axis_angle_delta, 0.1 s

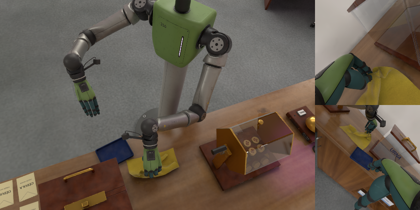R 569 -130 170, 1 0 -100, 39 92 0, 96, tips 15 -12 123, 21 106 124, 4 106 125, -13 107 122, -28 104 102. L 649 272 86, 9 11 -99, -73 -67 -14, 0, tips 16 -44 122, 22 -55 127, 4 -52 125, -13 -47 121, -27 -49 110. Camera 928 447 1094, -49 -29 -82, -59 81 6

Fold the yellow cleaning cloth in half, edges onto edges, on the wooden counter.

right position: 0.0 0.0 0.0
left position: 0.0 -2.1 0.0; rotation: 0.32 -0.25 0.91 8.2; thumb: 0.6 -3.6 -2.2; index: -0.3 2.7 -1.3; middle: 0.1 1.1 -0.6; ring: 0.0 -0.1 0.0; little: 0.0 0.0 0.0
